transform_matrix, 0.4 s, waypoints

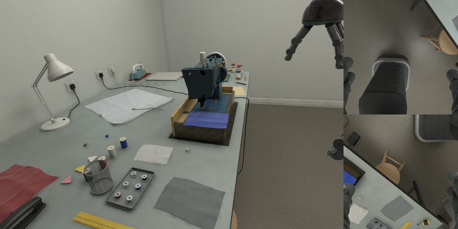R 272 -408 1157, 0 0 -100, 0 100 0, 126, tips 0 -75 146, 12 74 147, -12 74 147. L 557 -96 1106, 0 0 -100, 0 -100 0, 126, tips 0 75 145, 12 -74 147, -12 -74 147. Camera 839 -58 1290, -31 -84 -44, -92 39 -11
right matrix: -1.000 0.000 -0.002 0.272 0.000 1.000 0.002 -0.408 0.002 0.002 -1.000 1.157; gripper: 0.126; thumb: 0.000 -0.075 0.146; index: 0.012 0.074 0.147; middle: -0.012 0.074 0.147
left matrix: 1.000 0.000 -0.002 0.557 0.000 -1.000 0.002 -0.096 -0.002 -0.002 -1.000 1.106; gripper: 0.126; thumb: 0.000 0.075 0.145; index: 0.012 -0.074 0.147; middle: -0.012 -0.074 0.147

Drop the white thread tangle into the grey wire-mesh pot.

right matrix: -0.997 0.083 -0.003 0.289 0.083 0.997 0.003 -0.426 0.003 0.003 -1.000 1.138; gripper: 0.112; thumb: 0.000 -0.063 0.146; index: 0.012 0.063 0.147; middle: -0.012 0.063 0.147
left matrix: 1.000 0.000 -0.001 0.557 0.000 -1.000 0.001 -0.096 -0.001 -0.001 -1.000 1.106
